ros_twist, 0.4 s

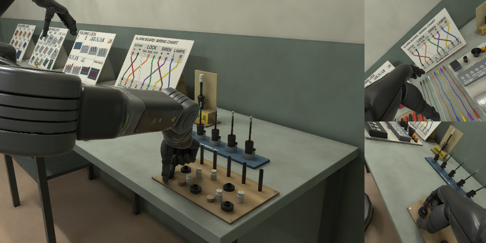R 356 -372 821, -9 14 -99, 85 53 0, 21, tips 15 22 125, 15 72 125, 7 43 74, -10 40 66, -21 39 59. L 438 361 1105, 0 0 -100, -100 0 0, 96, tips 15 12 123, 21 -106 124, 4 -106 125, -13 -107 122, -28 -104 102. Base. Camera -113 -926 1197, 64 70 -32, 74 -68 0

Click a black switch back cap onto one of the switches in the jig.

right_twist: {linear: {x: 0.000, y: 0.000, z: 0.000}, angular: {x: 0.00, y: 0.00, z: 0.00}}
right_gripper: {position: 0.002}
right_thumb: {thumb_x: 0.000, thumb_y: 0.013, thumb_z: 0.000}
right_index: {index_x: 0.000, index_y: -0.016, index_z: 0.000}
right_middle: {middle_x: 0.000, middle_y: 0.000, middle_z: 0.000}
right_ring: {ring_x: 0.000, ring_y: 0.000, ring_z: 0.000}
right_little: {little_x: 0.000, little_y: 0.000, little_z: 0.000}
left_twist: {linear: {x: 0.000, y: 0.000, z: 0.000}, angular: {x: 0.00, y: 0.00, z: 0.00}}
left_gripper: {position: 0.096}
left_thumb: {thumb_x: 0.000, thumb_y: 0.000, thumb_z: 0.000}
left_index: {index_x: 0.000, index_y: 0.000, index_z: 0.000}
left_middle: {middle_x: 0.000, middle_y: 0.000, middle_z: 0.000}
left_ring: {ring_x: 0.000, ring_y: 0.000, ring_z: 0.000}
left_little: {little_x: 0.000, little_y: 0.000, little_z: 0.000}
cmd_vel: {linear: {x: 0.000, y: 0.000}, angular: {z: 0.000}}
